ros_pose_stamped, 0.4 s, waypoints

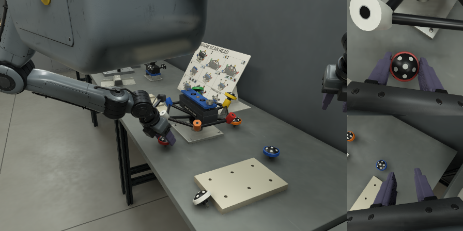R 530 -186 266, 51 26 -82, 45 -89 0, 36. L 344 275 37, 54 8 -84, 14 -99 0, 52. Base. Camera -193 -383 531, 59 68 -43, 75 -66 0
right_pose: {position: {x: 0.5296, y: -0.1856, z: 0.2659}, orientation: {x: -0.928, y: -0.220, z: -0.293, w: 0.069}}
right_gripper: {position: 0.0360}
left_pose: {position: {x: 0.3438, y: 0.2752, z: 0.0366}, orientation: {x: -0.956, y: -0.067, z: -0.286, w: 0.020}}
left_gripper: {position: 0.0520}
base: {forward: 0.0000, left: 0.0000, turn_left: 0.000}

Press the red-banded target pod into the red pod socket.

right_pose: {position: {x: 0.5297, y: -0.1855, z: 0.2660}, orientation: {x: -0.928, y: -0.220, z: -0.293, w: 0.069}}
left_pose: {position: {x: 0.3410, y: 0.2752, z: 0.0578}, orientation: {x: -0.957, y: -0.067, z: -0.283, w: 0.017}}
left_gripper: {position: 0.0426}
base: {forward: 0.0000, left: 0.0002, turn_left: 0.000}
